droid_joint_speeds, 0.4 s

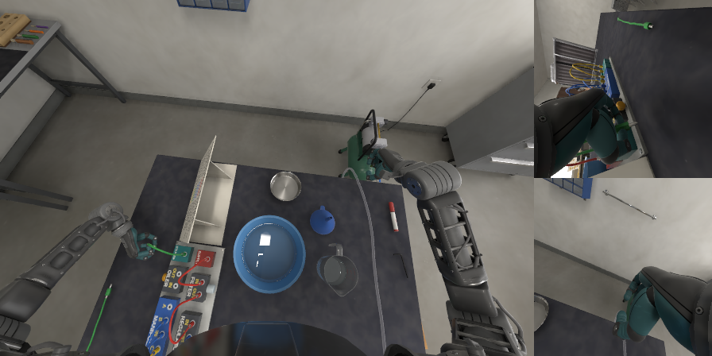R joints -7 45 6 127 34 -78 39, 469 -347 290, 4 16 -99, 97 -24 0, 12, tips 17 28 107, 17 66 107, 7 44 74, -10 41 66. L joints -11 65 -22 81 -83 98 -22, 217 452 68, -1 -63 -77, 100 -2 0, 1, tips 17 -34 106, 19 -57 107, 6 -45 63, -10 -43 56. Torso joints 467. Base. Head 0 69. Camera 216 0 855, 36 0 -93, 0 -100 0

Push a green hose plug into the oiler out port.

[0.00, 0.00, -0.01, -0.01, -0.01, 0.01, 0.00, 0.88, 0.000, 0.000, 0.000, 0.000, 0.000, 0.000, 0.000, 0.000, 0.000, 0.000, 0.000, 0.000, -1.20, 0.21, 0.51, 0.35, 1.06, -0.64, -0.34, 1.00, 0.000, 0.000, 0.000, 0.000, 0.000, 0.000, 0.000, 0.000, 0.000, 0.000, 0.000, 0.000, 0.005, 0.000, 0.000, 0.000, 0.00, 0.00]
